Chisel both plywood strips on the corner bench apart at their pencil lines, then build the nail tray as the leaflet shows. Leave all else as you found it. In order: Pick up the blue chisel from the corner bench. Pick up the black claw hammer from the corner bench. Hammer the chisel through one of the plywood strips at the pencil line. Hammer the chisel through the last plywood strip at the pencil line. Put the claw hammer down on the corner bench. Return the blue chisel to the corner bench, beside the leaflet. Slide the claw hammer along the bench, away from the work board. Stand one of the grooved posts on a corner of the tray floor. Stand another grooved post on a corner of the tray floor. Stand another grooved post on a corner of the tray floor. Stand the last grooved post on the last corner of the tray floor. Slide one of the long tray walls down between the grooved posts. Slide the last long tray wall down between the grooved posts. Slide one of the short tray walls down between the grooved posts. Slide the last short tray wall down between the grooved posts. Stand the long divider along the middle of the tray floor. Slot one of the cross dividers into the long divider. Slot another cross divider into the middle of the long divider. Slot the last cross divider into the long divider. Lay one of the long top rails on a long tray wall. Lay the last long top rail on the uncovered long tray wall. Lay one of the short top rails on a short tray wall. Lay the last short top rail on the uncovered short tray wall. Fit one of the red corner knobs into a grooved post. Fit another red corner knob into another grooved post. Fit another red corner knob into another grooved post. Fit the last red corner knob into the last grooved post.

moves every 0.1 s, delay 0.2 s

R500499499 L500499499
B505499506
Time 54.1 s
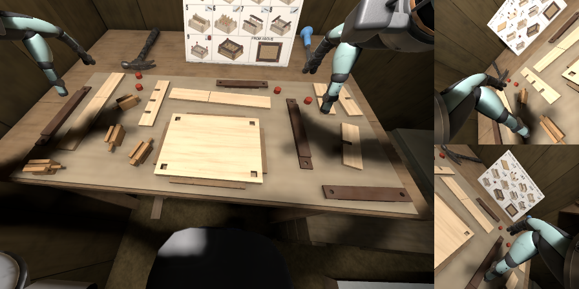C559 R542543299500600500507500600080t513490603i518589604m503589605e613513261 L430547315500600500494500400081t513510603i518411604m503410605e372530251 E503545

B517498521
L501499501 B531498538
B541497550
R500501506 B543497554
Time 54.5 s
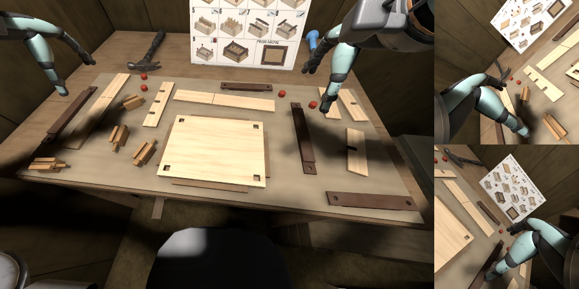C559 R542544300500600500507500600080t513490603i518589604m503589605e614514259 L430546316500600500494500400081t513510603i518411604m503410605e372531254 E503545

B539497549
B528497534
B512499515
hold
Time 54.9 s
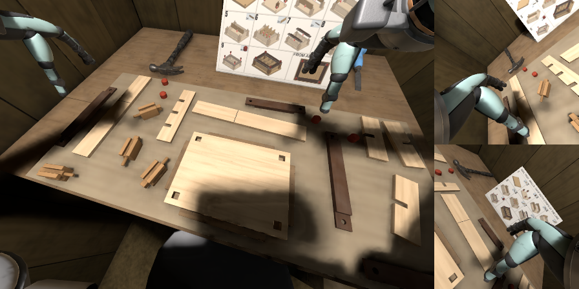C560 R542544298500600499507501600080t513490603i518589604m503589605e613513257 L430547314500600499493499400081t513510603i518411604m503410605e372529248 E503545

hold
hold
hold
hold
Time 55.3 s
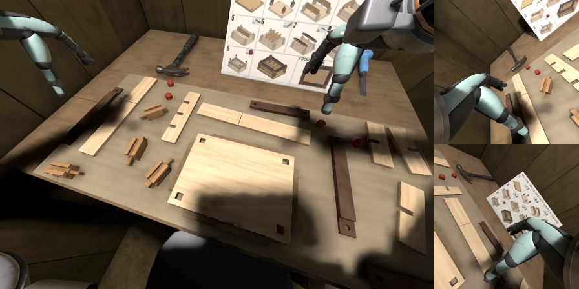C559 R542543299500600500507500600080t513490603i518589604m503589605e613514262 L430546315500600500494500400081t513510603i518411604m503410605e372530252 E503545

hold
hold
hold
hold
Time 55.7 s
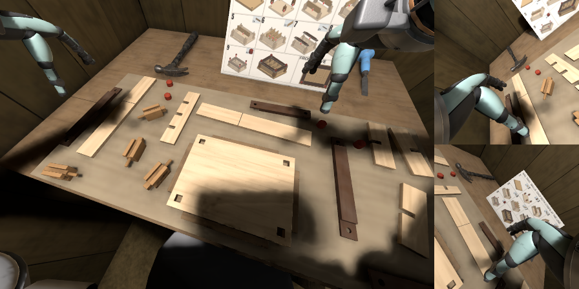C559 R542544299500600500507500600080t513490603i518589604m503589605e613513261 L430546315500600500494500400081t513510603i518411604m503410605e372530250 E503545

E498499
E481490
E452474
E419457
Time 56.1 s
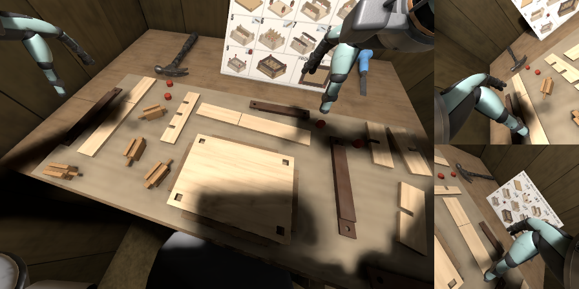C558 R539544300500600500503500600080t513490603i518589604m503589605e611514265 L426547312500600500498500400081t513510603i518411604m503410605e371530245 E501544

E395444
E388440
E400447
E430463
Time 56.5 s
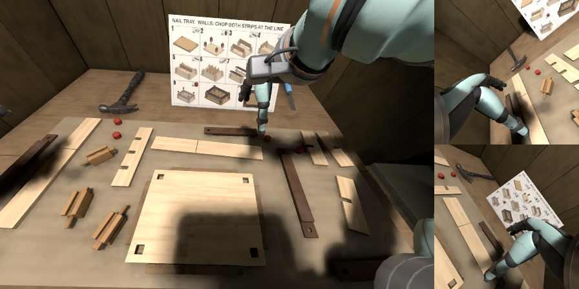C543 R505550307500600500461500592080t513490603i518589604m503589605e586520305 L397553271500600500539500408081t513510603i518411604m503410605e374536188 E476531

hold
hold
hold
hold
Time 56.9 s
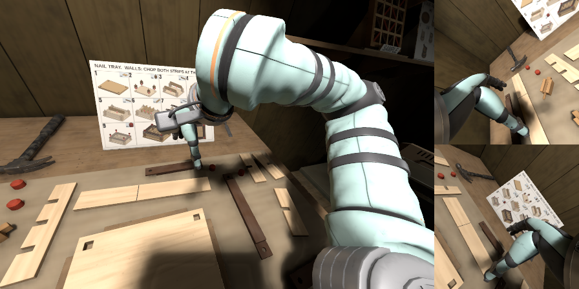C536 R491553306500600500445500584080t513490603i518589604m503589605e570523318 L391556251500600500555500416081t513510603i518411604m503410605e383539165 E466525

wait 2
R502499500
R504500504501498500500t500506501i500494501m500494500
R506502510503495499500t500511501i500489501m500488500
R511507520505491498500t500511501i500488501m500488500
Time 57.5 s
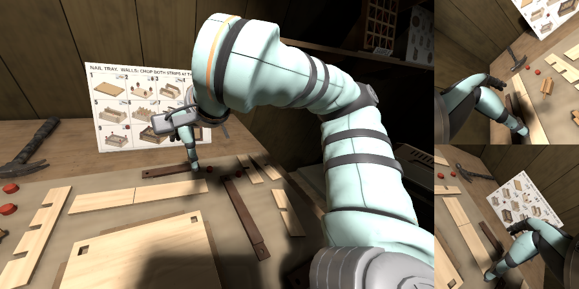C536 R491553307500600500444500583080t513491604i518588605m503589605e571523318 L391556251500600500555500416081t513510603i518411604m503410605e383539165 E465525

R516510529507488498500t500512500i500489500m500488500
R519512534508486498500t500511500i500489500m500488500
R520512536509485497500t500512500i500489500m500488500
R520512536509485497500t500511500i500490500m500489500
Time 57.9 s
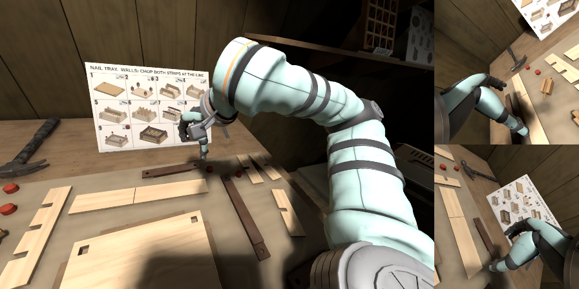C536 R498558321503599511429494570051t513507605i518571606m503571605e582532317 L391556251500600500555500416081t513510603i518411604m503410605e383539165 E465525

R519513536509484497500i500496499m500498499
R519513536509484497500t500499500i500498500m500498500
R520513536509485497500t500502500i500498500m500498500
R520513537510485497500t501509498i500492499m500495499
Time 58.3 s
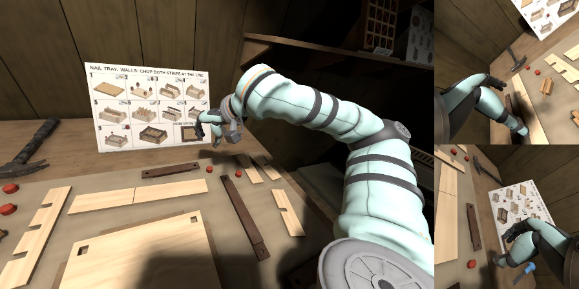C536 R505564336503597523415490552037t513515605i518564605m503565605e596537310 L391556251500600500555500416081t513510603i518411604m503410605e383539165 E465525

R519512536510484497500t500502500i500498500m500498500
R519513536509484496500t500505499i500496499m500498499
R520513536509484496500t499497501i500503501m500501501
R520513536509484497500
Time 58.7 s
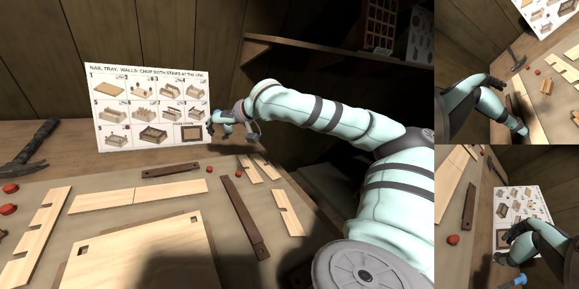C536 R514571355501593538404490526029t513519604i518559605m503561604e603536304 L391556251500600500555500416081t513510603i518411604m503410605e383539165 E465525

R520513536509485497500
R520513536510485497500t500499500i500501500
R520513537510484497500
R520513537509484497500
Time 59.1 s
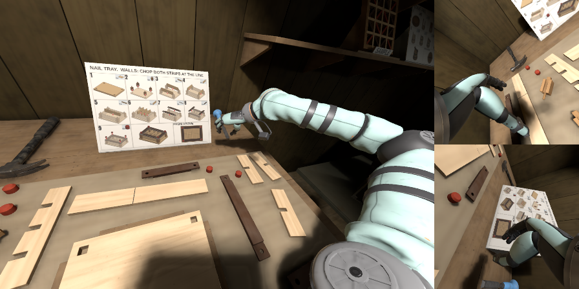C536 R522576369495588548400492505033t512516605i518562606m503563605e604538303 L391556251500600500555500416081t513510603i518411604m503410605e383539165 E465525

R519513536509485496500
R516512537509486496500
R511513539508488497500
R502513541506492498500
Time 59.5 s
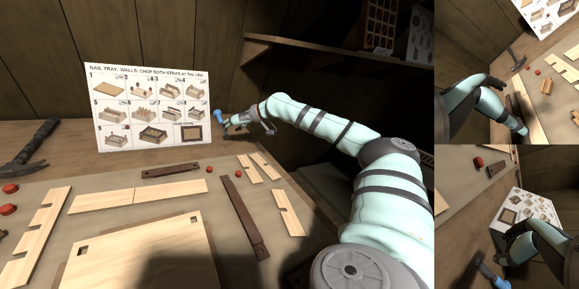C536 R530582386487582556402497481033t512516605i518562606m503563605e600548309 L391556251500600500555500416081t513510603i518411604m503410605e383539165 E465525

R492512542
R486511542502499499500
R485510539
R487507528
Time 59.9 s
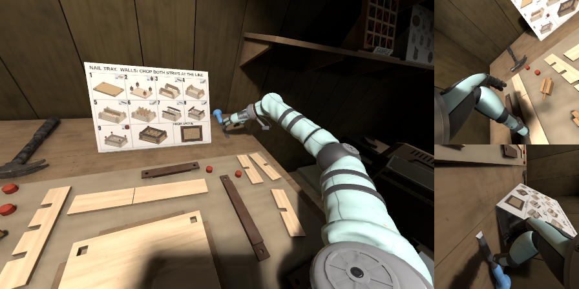C536 R527590408482579558404498473033t512516605i518562606m503563605e582560320 L391556251500600500555500416081t513510603i518411604m503410605e383539165 E465525

R491503516
R496499506
hold
hold
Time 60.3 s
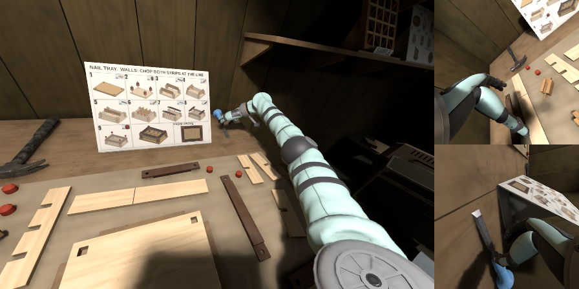C536 R525592414483579559404499473033t512516605i518562606m503563605e566560326 L391556251500600500555500416081t513510603i518411604m503410605e383539164 E465525

hold
hold
hold
R500497498
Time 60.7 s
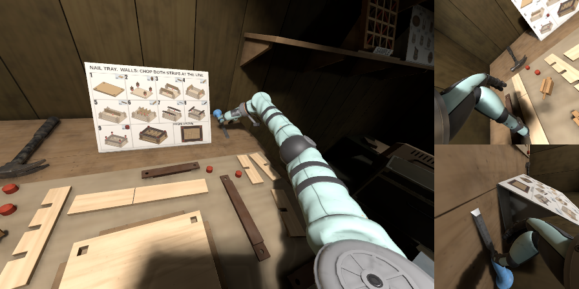C536 R525592415484579559404500474033t512516605i518562606m503563605e566560326 L391556251500600500555500416081t513510603i518411604m503410605e383539164 E465525

R500496497
R500496496
hold
hold
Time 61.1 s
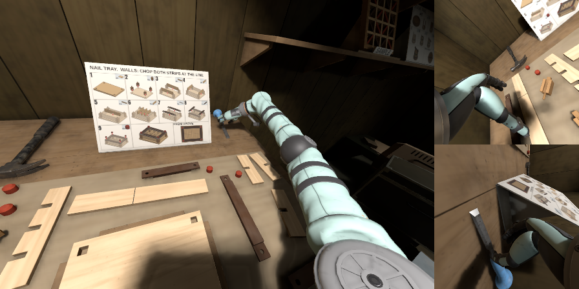C536 R524591414484579560404500474033t512516605i518562606m503563605e567560326 L391556251500600500555500416081t513510603i518411604m503410605e383539164 E465525

hold
R500504495500501500500
R501509493500502500500
R501511494
R501512495500501500500e504505499
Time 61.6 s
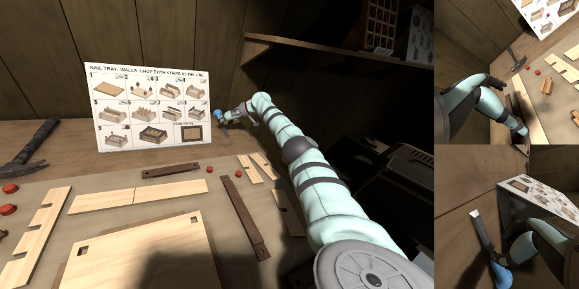C536 R524593413484579560403500475033t512516605i518562606m503563605e570562325 L391556251500600500555500416081t513510603i518411604m503410605e383539164 E465525

R500512497e500503500
R500509498
R500505498
hold
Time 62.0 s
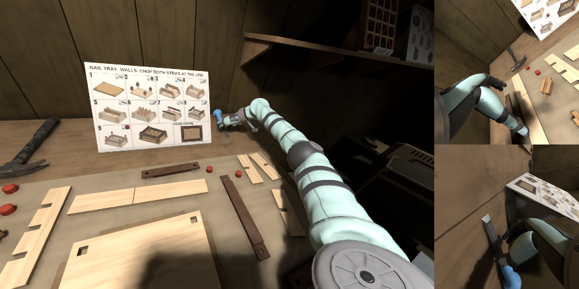C536 R525599412485579560403500476033t512516605i518562606m503563605e572564324 L391556251500600500555500416081t513510603i518411604m503410605e383539164 E465525

hold
hold
Rt500503500i501497500m500497500
Rt500505500i501495500m500495500
Rt500505500m500495500
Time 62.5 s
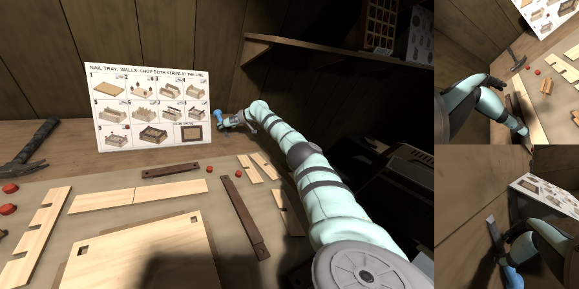C536 R524599412485579560403500476032t512517605i517562605m503562605e572564324 L391556251500600500555500416081t513510603i518411604m503410605e383539165 E465525

Rt500505500i500494500m500495500
Rt500505500i500494500m500495500
Ri500494500m500494500
Rt500504500i500493500m500494500
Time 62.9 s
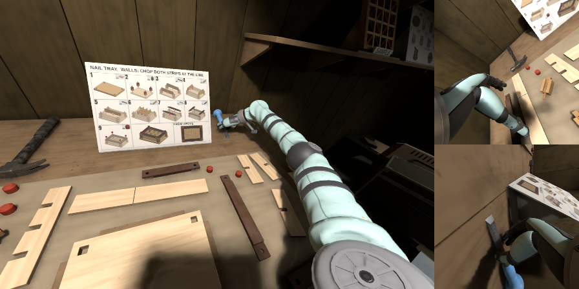C536 R524599412485579560403500476021t513522605i517557606m503556606e572564324 L391556251500600500555500416081t513510603i518411604m503410605e383539165 E465525

Rt500505500i500493500m500494500
Rt500505500i501492499m500494500
Rt500502499i501495498m500499499
Rt501509497i500492497m500497498
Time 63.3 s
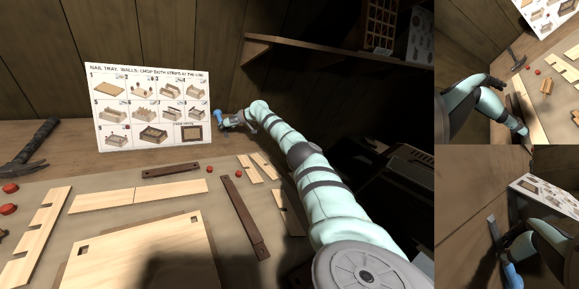C536 R524599412485579560403500476014t512525605i518552606m503550606e572564324 L391556251500600500555500416081t513510603i518411604m503410605e383539165 E465525

Rt502517494i499489496m500496497
Rt503521492i499486495m500494497
Rt503519493
Rm501493497
Ri500486495m501492497
Rt505516495
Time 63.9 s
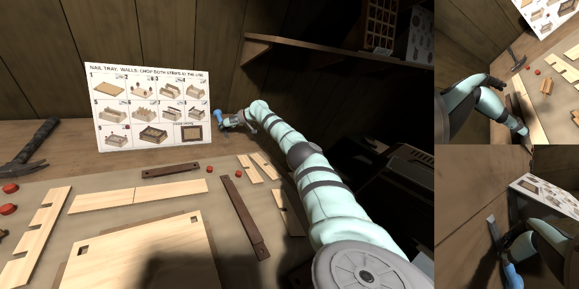C536 R524599412485579560403500476010t511529603i517552606m503550605e572564324 L391556251500600500555500416081t513510603i518411604m503410605e383539165 E465525

hold
R503500497500502500500
R504500495500504500500
R506500490500507500500
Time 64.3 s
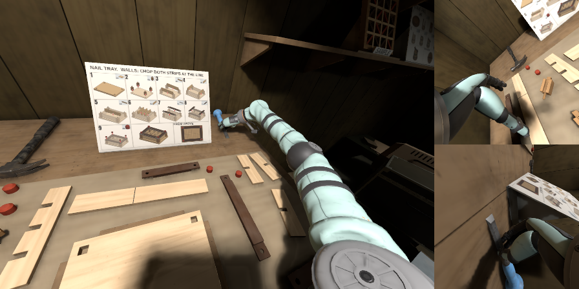C536 R525599412486579560403500477009t511529604i519551606m504550606e574564324 L391556251500600500555500416081t513510603i518411604m503410605e383539165 E465525

R507499486500511500500
R507499484499513500500t507517494m500492496
R506499483499514500500
R505501482500514500500t504516494i498487495
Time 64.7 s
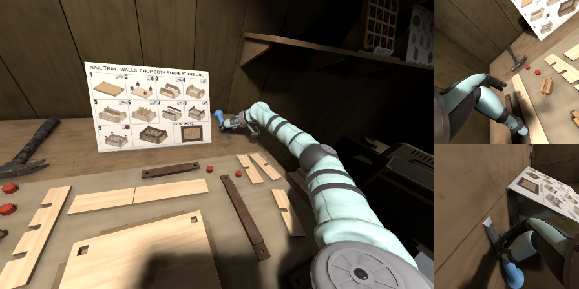C536 R527599408494579562401501490008t510529604i519549605m504549606e585561319 L391556251500600500555500416081t513510603i518411604m503410605e383539165 E465525

R505501481500514500500
R504501481499514500500t505516494m500499500
R502500481499514500500t507516494i499486495
R501500480499514500500
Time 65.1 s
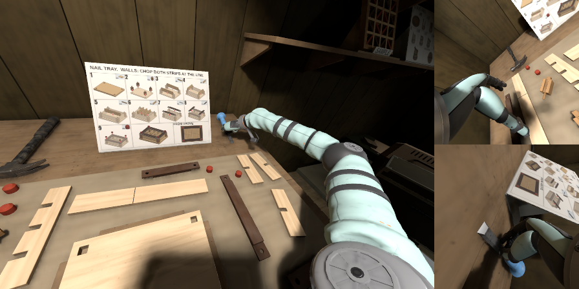C536 R529599400509579561401501514002t508531603i517549605m504542602e594553315 L391556251500600500555500416081t513510603i518411604m503410605e383539165 E465525

R500501480499515500500t506510497i500491497
R498501480500515500500t506504499i500495498m500501501
R498502480500514500500t505499501
R497501480500514500500t505500500
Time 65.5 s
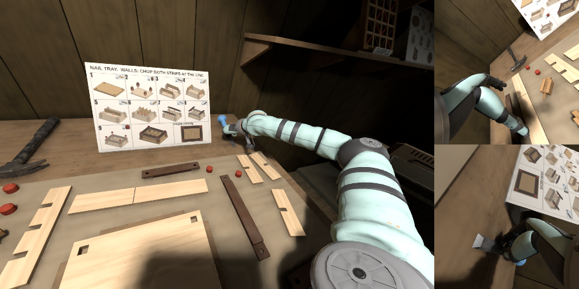C536 R529599392522579558406501535000t509537601i517541603m504545604e596549313 L391556251500600500555500416081t513510603i518411604m503410605e383539165 E465525

R496498481500515500500t503502500i500499500m500498500
R496497484500512500500t502497502i500502502m500499501
Rt501498503i500500502m500497501
Rt501499502i500499501
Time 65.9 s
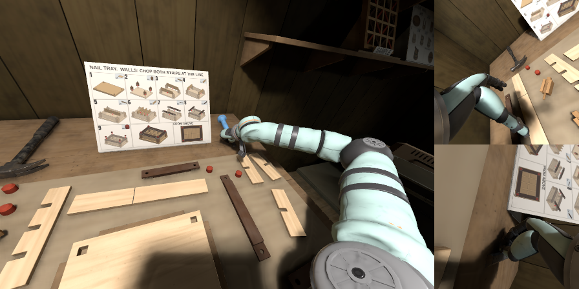C536 R528599384533579552415501552000t511536602i518543604m504545604e596550312 L391556251500600500555500416081t513510603i518411604m503410605e383539165 E465525

Rt501499501i500499500m500502500
Rt501492500i500512501m500510500
Rt501487500i500516500m500516500
Rt500482500i500522499m500517500
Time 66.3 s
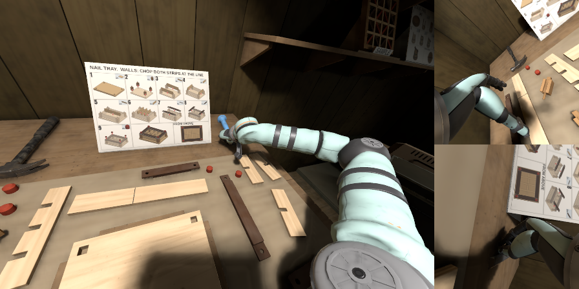C536 R528599383534579552416501554000t512532605i518544605m504546605e596550313 L391556251500600500555500416081t513510603i518411604m503410605e383539165 E465525

Rt500485500i500524496m500513500
Ri500514498m500509500
Ri500503500
Ri500496502
